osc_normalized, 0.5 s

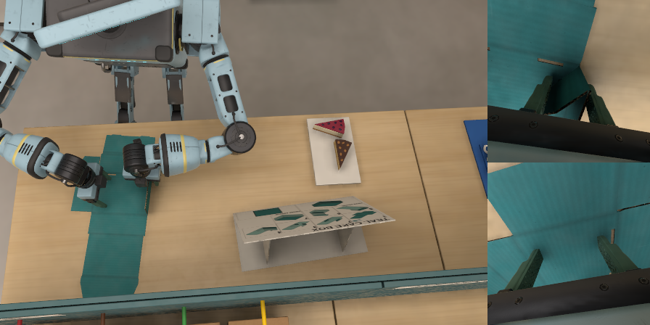R 488 -67 756, 0 21 -98, -100 1 0, 85. L 451 71 763, 0 0 -100, 2 100 0, 50. Base. Camera 904 338 2090, -37 4 -93, -2 100 5

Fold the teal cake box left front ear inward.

[0.000, 0.000, 0.000, 0.000, 0.000, 0.000, -0.55, 0.035, -0.004, 0.003, 0.000, 0.000, 0.000, 0.10, 0.000, 0.000, 0.000]
